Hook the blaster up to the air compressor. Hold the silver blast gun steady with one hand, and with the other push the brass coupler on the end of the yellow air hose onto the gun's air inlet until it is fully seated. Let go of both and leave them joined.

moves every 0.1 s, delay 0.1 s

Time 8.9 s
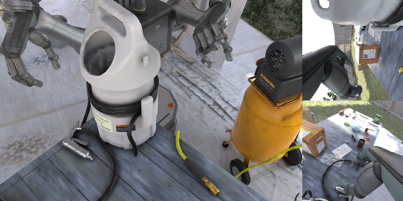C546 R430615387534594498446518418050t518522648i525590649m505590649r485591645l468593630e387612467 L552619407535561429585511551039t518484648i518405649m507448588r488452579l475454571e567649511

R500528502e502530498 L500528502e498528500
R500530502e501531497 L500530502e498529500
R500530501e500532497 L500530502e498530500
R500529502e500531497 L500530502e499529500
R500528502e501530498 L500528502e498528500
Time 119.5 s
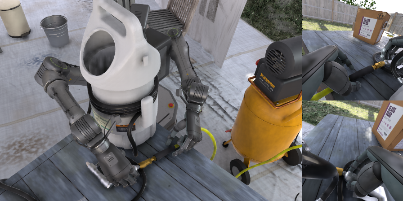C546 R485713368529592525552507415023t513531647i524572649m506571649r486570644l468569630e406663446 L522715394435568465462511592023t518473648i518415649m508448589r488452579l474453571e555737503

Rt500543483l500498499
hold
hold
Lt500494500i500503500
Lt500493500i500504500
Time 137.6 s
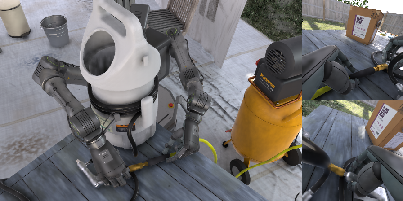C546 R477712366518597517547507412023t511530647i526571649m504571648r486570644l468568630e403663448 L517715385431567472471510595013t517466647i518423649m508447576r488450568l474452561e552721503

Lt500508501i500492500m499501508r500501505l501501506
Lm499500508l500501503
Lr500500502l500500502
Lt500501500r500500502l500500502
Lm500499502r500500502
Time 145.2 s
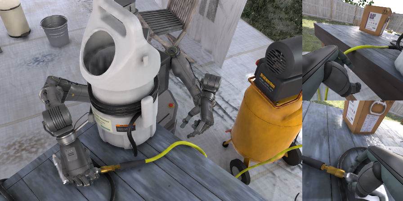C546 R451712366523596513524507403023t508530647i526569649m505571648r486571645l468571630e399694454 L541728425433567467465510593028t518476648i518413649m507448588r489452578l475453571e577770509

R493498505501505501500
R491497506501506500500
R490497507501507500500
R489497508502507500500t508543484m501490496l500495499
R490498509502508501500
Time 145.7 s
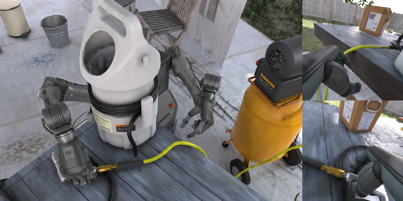C546 R448712367524596513517509402023t508529647i526569649m505571648r486572645l468571630e396695455 L541728425433567467465510593028t518476648i518413649m507448588r489452578l475453571e577770509

R491498509503508500500
R492498510503508500500
R493498510503508500500
R494497510503508500500t509544483l500494498
R494498511503508500500
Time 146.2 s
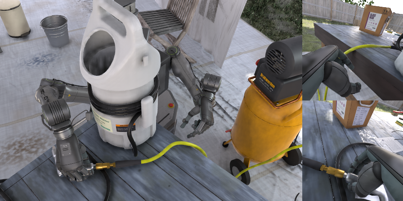C546 R445712370525596513508512401023t508529647i526569649m506571648r486572645l468572630e392697455 L541728425433567467465510593028t518476648i518413649m507448588r489452578l475453571e577770509

R496498511503507500500
R496498511503507500500
R497498511502507500500
R497498511502507500500
R498498511502507500500t510544483l500495499
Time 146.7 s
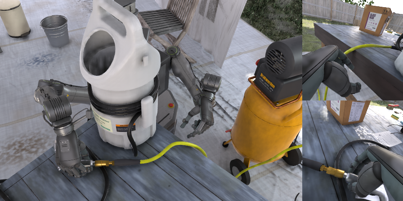C546 R444712374527595514499515401023t508529647i526569649m506571648r486572645l468572630e390699456 L541728425433567467465510593028t518476648i518413649m507448588r489452578l475453571e577770509

R498498511503507499500
R499498511503507499500
R499498511503507499500
R499498511503507499500t511544483
R499498511502507499500
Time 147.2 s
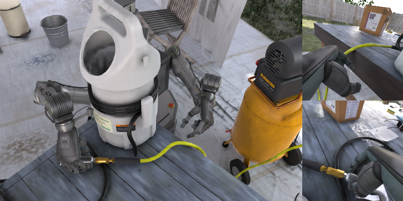C546 R444713378529594515492518402023t508529647i526568648m506571648r486572645l468572630e387701456 L541728425433567467465510593028t518476648i518413649m507448588r489452578l475453571e577770509

R499497510502506499500
R499498509502505500500
hold
Rt512544483
hold
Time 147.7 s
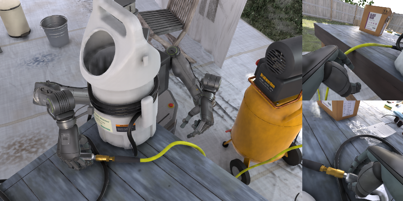C546 R444713380531594515487520403023t508529647i526568648m506571648r486572645l468572630e386702456 L541728425433567467465510593028t518476648i518413649m507448588r489452578l475453571e577770509

hold
R495497501500501500500
R491497500500499500500
R485498500500498500500t513544483
R482498499500498500500
R484498500
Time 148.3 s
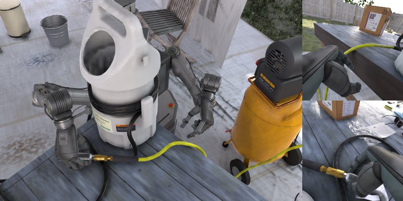C546 R441712380531594515489520403023t509529647i526568649m506571648r486572645l468572630e385704455 L541728425433567467465510593028t518476648i518413649m507448588r489452578l475453571e577770509

hold
R497498503500502500500
R503498504501504500500
R508498505501505499500
R512499505502507498500
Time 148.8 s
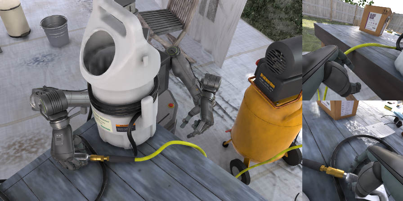C546 R439713380531594515489520403023t509529647i526569649m506571648r486572645l469572630e383708453 L541728425433567467465510593028t518476648i518413649m507448588r489452578l475453571e577770509

R513499505502507497500
R513499504501507497500
R510499504501506497500t514545483i498482493l499494498
R508499503
hold
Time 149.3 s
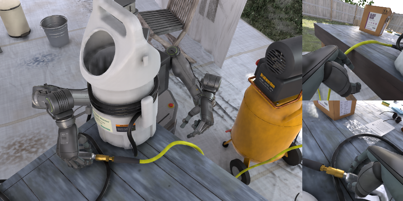C546 R444713382535592514483521404023t510529647i526569649m506571648r486572645l468571630e383705455 L541728425433567467465510593028t518476648i518413649m507448588r489452578l475453571e577770509

R502499502500502499500
hold
hold
hold
hold
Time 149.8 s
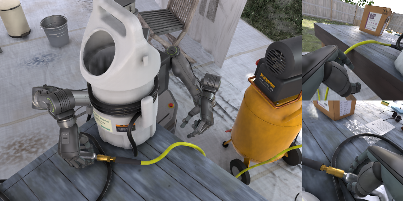C546 R445713382537592514482521404023t510529647i525569649m506571648r486571645l468571630e383706454 L541728425433567467465510593028t518476648i518413649m507448588r489452578l475453571e577770509

hold
hold
hold
hold
hold
R499499501500502499500
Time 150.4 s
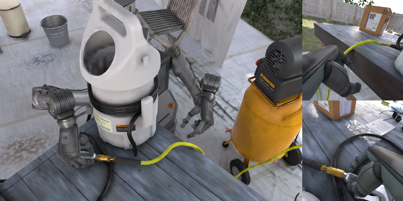C546 R445713382537592514482521404023t510529647i525569649m506571648r486571645l468571630e383706454 L541728425433567467465510593028t518476648i518413649m507448588r489452578l475453571e577770509

R499500501500502497500
hold
hold
Rt513545482l500496499
hold
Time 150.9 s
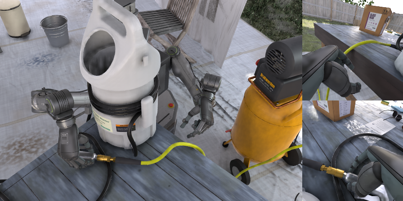C546 R445714382539591513482521404023t510529647i525569649m506570648r486571644l468570629e382710452 L541728425433567467465510593028t518476648i518413649m507448588r489452578l475453571e577770509

hold
R500500502500502500500t507524494i499491496m500495498r500497499l500498500
Rt500499500i500499500m500499500r500499500l499500500
Ri500501500m500501500r500501500
R500499501l500501500
Rt501502499i500503500m500502500r500501500l500501500
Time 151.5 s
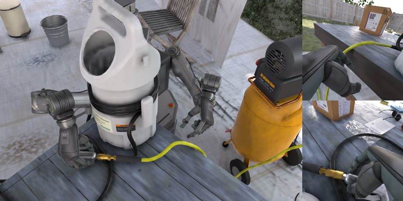C546 R445714382539591513481521404028t509525648i525569649m506571649r486572645l469572630e382710452 L541729425433567467465510593028t518476648i518413649m507448588r489452578l475453571e577770509

Rm500502500r500501500l500501500
Rt502499499i500506500m500505500r500505500l499503500
Rt506498500i500511500m500509500r500511499l498511500
Rt508496501i500513501m499512501r500513500l498513500
Rt507497501i500511500m499510500r499510500l499514500
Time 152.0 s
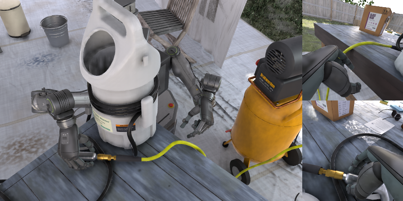C546 R445714382539591513481522404038t513523647i525579649m506579649r486580644l468580630e382710452 L541728425433567467465510593028t518476648i518413649m507448588r489452578l475453571e577770509

Rt503500501m499506500r499507501
Rt501503500r499505501l500503500
Rr499505501
Rr499505501
Rr499506501
hold
R499497501r499506501
R499492501
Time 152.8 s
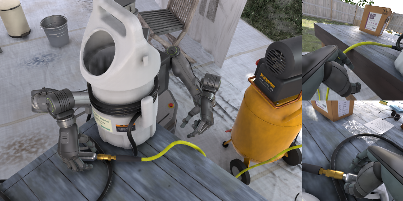C546 R445713382539591512480521404045t518524648i525587649m505587649r485587644l468590630e382709452 L541728426433567467465510593028t518476648i518413649m507448588r489452578l475453571e577770509

R498485500499500499500
R497476500498500499500
R492467498496500498500r501497500
R486462495495500497500r501496500
R478459490493500496500
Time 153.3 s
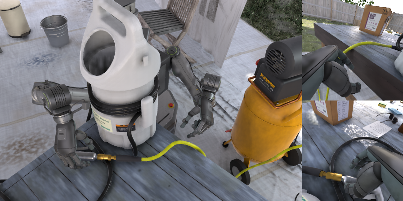C546 R443706381540591511481520404045t518524648i525587649m505587649r485590645l468590630e384702457 L541728426433567467465510593028t518476648i518413649m507448588r489452578l475453571e577770509

R471459486492501495500
R469461485492501495500
R472467487493501496500
R479476491495501497500
R488485495
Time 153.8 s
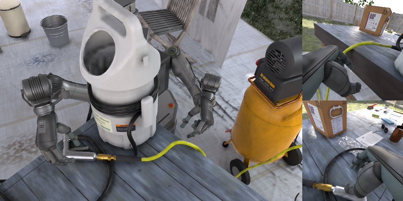C546 R433692375546589503481513403045t518524648i525587649m505587649r485588645l468590630e388696461 L541728426433567467465510593028t518476648i518413649m507448588r489452578l475453571e577770509

hold
R498496500499500500500
hold
hold
hold
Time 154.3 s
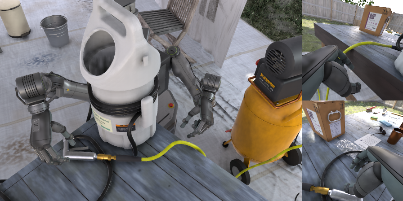C546 R431689374547589501481511402045t518524648i525587649m505587649r485588645l468590630e390694462 L541728425433567467465510593028t518476648i518413649m507448588r489452578l475453571e577770509

R500499502
hold
hold
hold
hold
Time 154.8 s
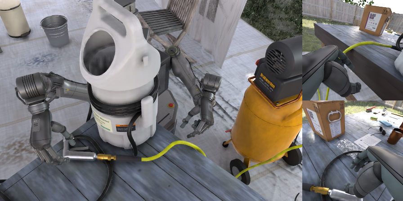C546 R431689374547589501481511402045t518524648i525587649m505587649r485588645l468590630e390694462 L541728425433567467465510593028t518476648i518413649m507448588r489452578l475453571e577770509

done
